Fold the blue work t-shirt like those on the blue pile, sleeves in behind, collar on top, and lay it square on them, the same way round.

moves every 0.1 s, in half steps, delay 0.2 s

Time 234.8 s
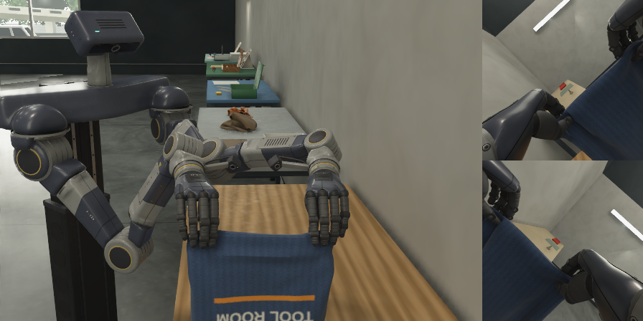C516 R486598455509585449526448419003t514541622i519559625m504558625r487555622l472555609e434633519 L536598458498586448516551584000t525456622i520439626m504445625r487448622l473447609e484587550

R497498500 L499496501
hold
hold
hold
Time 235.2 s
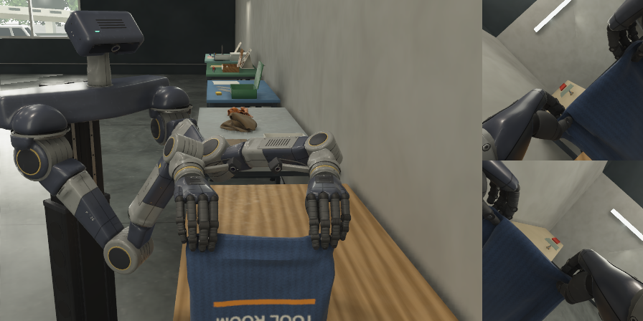C516 R486599453508585449526448418003t514541622i519559625m504558625r487555622l472555609e434633518 L536598456498585448516552584000t525456622i520439626m504445625r487448622l473447609e486586551

hold
hold
hold
hold
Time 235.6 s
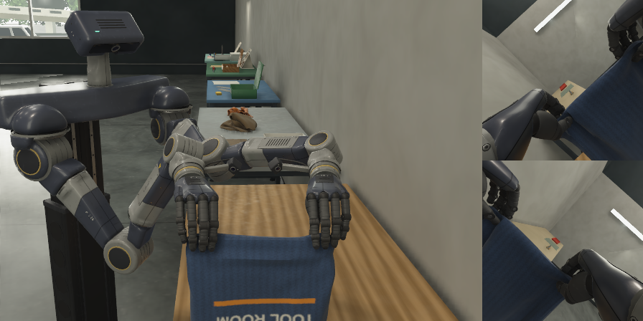C516 R486599453508585449526448418003t514541622i519559625m504558625r487555622l472555609e434633518 L536598456498585448515552584000t525456622i520439626m504445625r487448622l473447609e486586551

hold
hold
hold
hold
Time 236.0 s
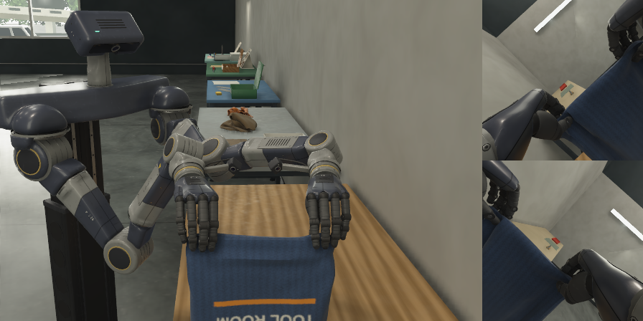C516 R486599453508585449526448418003t514541622i519559625m504558625r487555622l472555609e434633518 L536598456498585448515552584000t525456622i520439626m504445625r487448622l473447609e486586551

hold
hold
hold
hold
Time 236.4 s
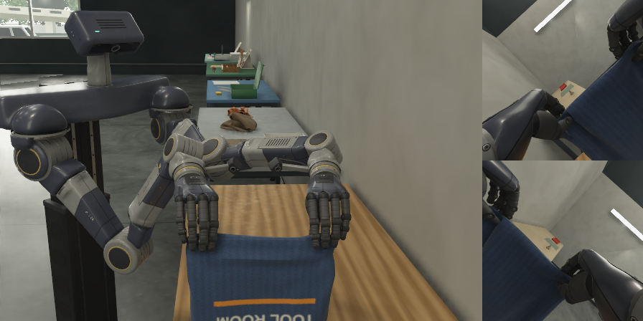C516 R486599453508585449526448418003t514541622i519559625m504558625r487555622l472555609e434633518 L536598456498585448515552584000t525456622i520439626m504445625r487448622l473447609e486586551

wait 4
R495502507 L498504510
R495508512 L498508515
R496514520 L496514520501500499500
R496520525 L496520525503500500500
R496522528503500500500 L498524531503500500500
